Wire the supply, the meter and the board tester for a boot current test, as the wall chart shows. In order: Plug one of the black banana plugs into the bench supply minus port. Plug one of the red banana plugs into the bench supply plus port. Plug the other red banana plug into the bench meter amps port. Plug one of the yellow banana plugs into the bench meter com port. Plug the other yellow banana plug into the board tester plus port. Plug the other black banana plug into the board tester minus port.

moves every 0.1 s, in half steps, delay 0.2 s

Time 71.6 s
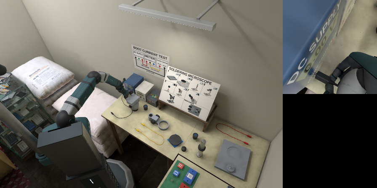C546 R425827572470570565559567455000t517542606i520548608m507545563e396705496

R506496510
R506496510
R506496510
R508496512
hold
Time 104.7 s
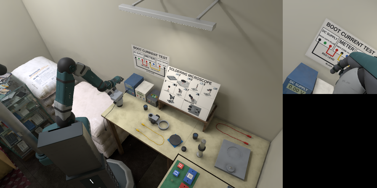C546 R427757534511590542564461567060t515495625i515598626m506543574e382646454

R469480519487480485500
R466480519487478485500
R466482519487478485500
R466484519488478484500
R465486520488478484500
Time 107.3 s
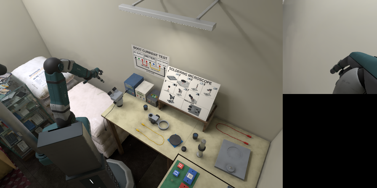C546 R392747549538588529482476596060t515495625i515598626m506543574e367641449

B500500464
R502500499 B500500458
B500500452
B500500445
R503500500 B500500440
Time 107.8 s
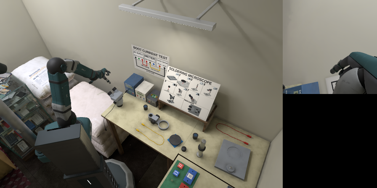C546 R410747544541588524494476597060t515495625i515598626m506543574e372641448

B500500435
B500500430
B500500425
B500500422
B500500420
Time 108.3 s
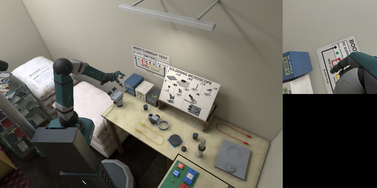C546 R441747529546588513517476596060t515495625i515598626m506543574e381641446

B500500417
B500500415
B500500413
B500500412
B500500412
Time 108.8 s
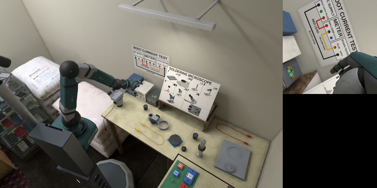C546 R474747501548588499545476586060t515495625i515598626m506543574e392641439

B500500413
B500500415
B500500416
B500500418
B500500421
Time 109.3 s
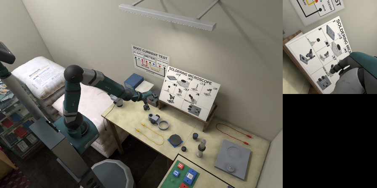C546 R499747462545588485570476568060t515495625i515598626m506543574e401641429

B500500425
B500500430
B500500434
B500500439
B500500444
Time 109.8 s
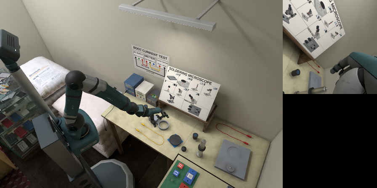C546 R509747427540588474584476548060t515495625i515598626m506543574e406641417

B500500451
B500500457
R500498500 B500500463
B500500470
R500500500 B500500478
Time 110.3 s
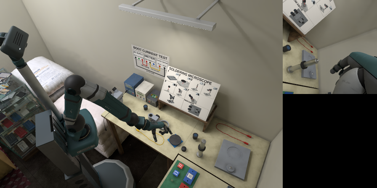C546 R510747396533588466593476530060t515495625i515598626m506543574e408641409

R498500501 B500500485
R500500503 B500500492
B503500498
B512500500
B525500501
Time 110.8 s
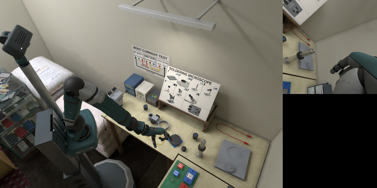C546 R509747387531588464594476524060t515495625i515598626m506543574e408641406

B538500501
B548500501
B556500500
B562500500
B566500500
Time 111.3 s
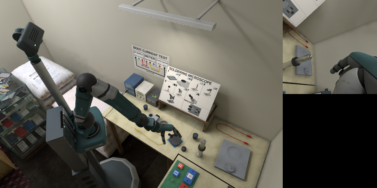C546 R525747394531588464594476524060t515495625i515598626m506543574e421641411

B567500500
B565500500
B561500500
B554500500
B545500500
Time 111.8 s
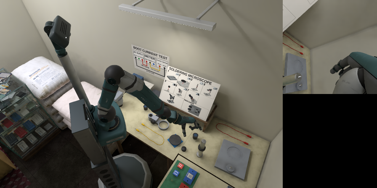C546 R558747405531588464594476524060t515495625i515598626m506543574e453641422

B535500500
B522500500
hold
hold
hold
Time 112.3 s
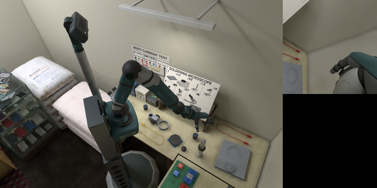C546 R576747411531588464594477524060t515495625i515598626m506543574e474641430

hold
hold
hold
hold
hold
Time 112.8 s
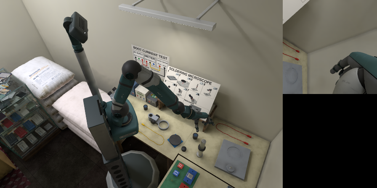C546 R575747411531588464594476524060t515495625i515598626m506543574e474641430

hold
B501500500
B509500500
B523500500
B532500500
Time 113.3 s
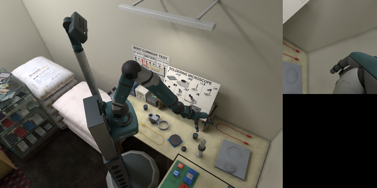C546 R575747411531588464594476524060t515495625i515598626m506543574e474641430

B529500500
B516500501
hold
hold
hold
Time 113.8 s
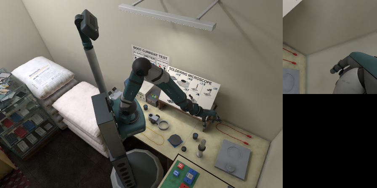C546 R587747416531588464594477524060t515495625i515598626m506543574e485641434

hold
hold
hold
hold
hold
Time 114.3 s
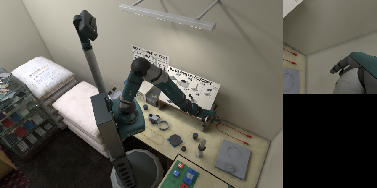C546 R586747416531588464594476524060t515495625i515598626m506543574e485641434

hold
Rt500499500i500501500
Rt500497499i500503499
Rt500495499i500505499
Rt500494498i500506498
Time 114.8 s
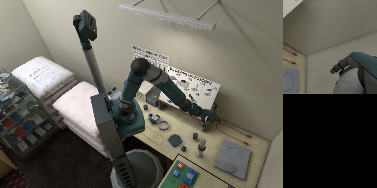C546 R586747416531588464594476524061t515495625i515599626m506543574e485641434

Rt500495499
hold
hold
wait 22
R510500505498498501500t500514501i500491500
R521500508497496500500t500516501i500489500
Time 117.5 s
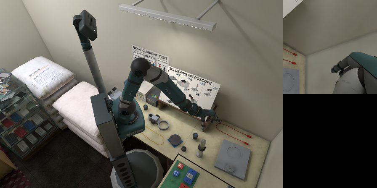C546 R586747416531588464594476524069t515488623i515601625m506543574e485641434

R533502514496492501500t500514501i500489500
R543504518493490501500t500512500i500490500
R552506526493488501500t500513500i500488500
R562508531490486501500t500513500i500489500
R569508533490484501500t500511500i500489500
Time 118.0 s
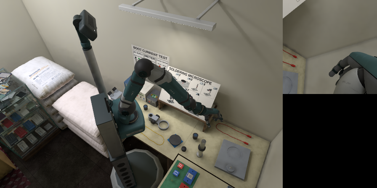C546 R594748419533587463593478531042t515508625i515586626m506543574e489642434

R572512530490484501500t500509500i500488500
R570514529490486501500t500509500i500492500
R571518526490486501500t500507500i500494500
R571518523490486501500t500503500
R572518519490488501500i500496499
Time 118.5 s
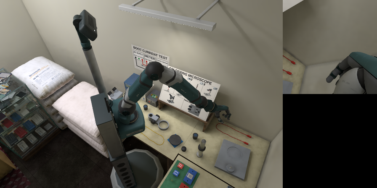C546 R612751426536584459588484545017t515524625i515569626m506543574e502649435

R571522515489488499500t501505498i501493498m500500499
R570528510487488501500t500502500i500499500m500500501
R566532509489490502500m500500501
R562536507490490501500i499503501
R559542504490492501500
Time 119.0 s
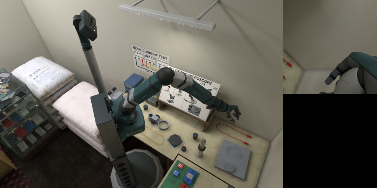C546 R631757429539580455583490555010t515528624i516564625m506543574e516661436

R558548500490492501500
R556552497492494499500
R553554494492494499500
R543548492492494499500
R533538492494496500500
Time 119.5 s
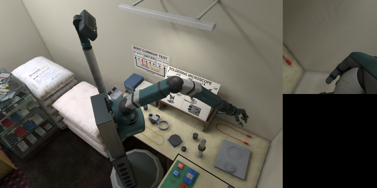C546 R646769429541577451579497561012t515528625i515566626m506543574e529677436

R524528495496498498500
R519520497497498500500
R510510499497498500500
hold
hold
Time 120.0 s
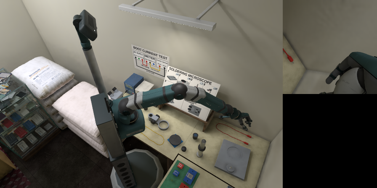C546 R654777427542575449577500564012t515528625i515566626m506543574e535690436

hold
hold
R501504502
R500514500e500514500
R500528500e500528500
R500542500e500540500
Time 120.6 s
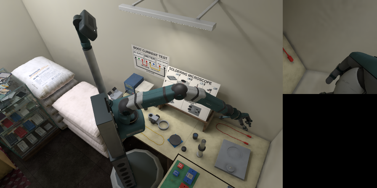C546 R654777427543574448577500564012t515528625i515566626m506543574e536691436

R500550500e503546500
R500548500e502544499
R500540500e500540500
R500540500e500540500
R498540501e500540500
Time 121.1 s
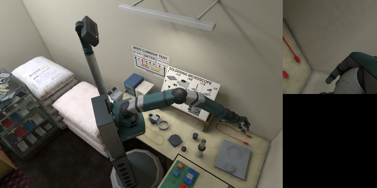C546 R654788427543574448577500564012t515528625i515566626m506543574e536700436

R500540500e500540500
R500538500e500540500
R500540500e500542500
R500542500e500542500
R500538500e500540500
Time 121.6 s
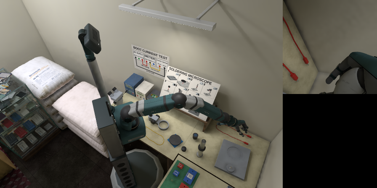C546 R654798427543574448577500564012t515528625i515566626m506543574e536711436

R500538500e500538500
R500534500e498536501
R500520500e497526500
hold
hold
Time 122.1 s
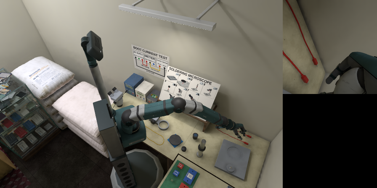C546 R654808427543574448577500564012t515528625i515566626m506543574e536721436

R500500500
hold
hold
R504502499
R509506498
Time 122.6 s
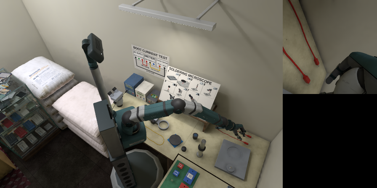C546 R654810427543574448577500564012t515528625i515566626m506543574e536723436

R514512498
R518516500499498498500
R523518499497498497500
R524522497
R524524497
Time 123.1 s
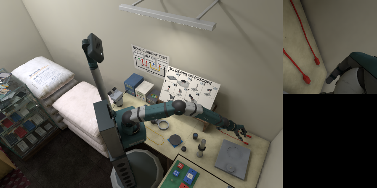C546 R657812427543574448577500564012t515528625i515566626m506543574e537727436

R521528497499498498500
R520530499497498497500
R517532498
R516534500
R513534499
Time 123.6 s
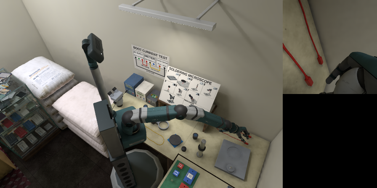C546 R663818426545572447576500565012t515528625i515566626m506543574e540739435

R508530501
R506524500
R503518500
R501514502
R501506502
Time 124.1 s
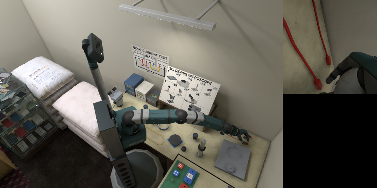C546 R666826426545572447576500565012t515528625i515566626m506543574e541751435

hold
hold
R500502500
R500504500
R501506502
R501508502
